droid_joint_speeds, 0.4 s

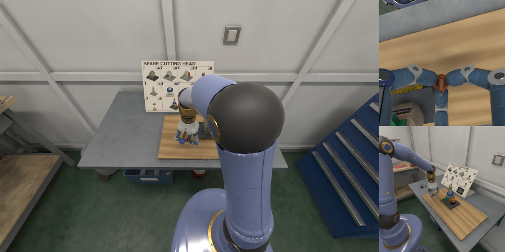R joints -43 14 -27 116 9 51 -30, 424 131 79, 0 1 -100, 74 67 1, 13, tips 0 -15 132, 12 7 132, -12 6 132. Torso joints 504. Base. Camera 18 147 646, 66 -3 -75, -5 -100 0

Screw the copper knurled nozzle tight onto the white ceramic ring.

[0.48, -0.07, 0.21, -0.46, -0.13, 0.50, -2.05, 1.00, 0.000, 0.000, 0.000, 0.000, 0.000, 0.000, 0.000, 0.000, 0.000, 0.000, 0.000, 0.000, 0.000]
